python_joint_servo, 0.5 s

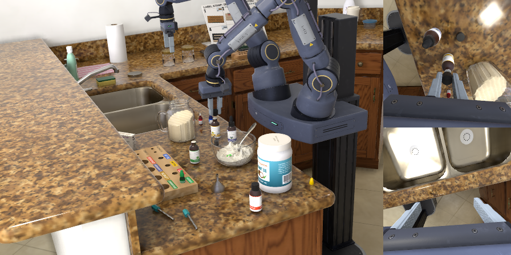R joints -7 21 -66 75 8 79 -46, 357 -550 239, 0 0 -100, -17 -99 0, 110. L joints -39 34 -22 104 8 49 96, 417 31 109, -5 -21 -98, 99 -16 -1, 20. Torso joints 584. Base. Camera 1156 1597 732, -35 -86 -37, -91 40 -7
right.servo_j([-0.121, 0.372, -1.159, 1.309, 0.140, 1.381, -0.796])
right.gripper.move(0.110)
left.servo_j([-0.685, 0.598, -0.390, 1.822, 0.142, 0.850, 1.669])
left.gripper.move(0.020)
torso.move(0.584)
base.move(0.000, 0.000, 0.000)

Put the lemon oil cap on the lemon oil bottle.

right.servo_j([-0.119, 0.372, -1.159, 1.309, 0.141, 1.380, -0.797])
left.servo_j([-0.552, 0.579, -0.316, 1.846, 0.251, 0.817, 1.523])
left.gripper.move(0.000)
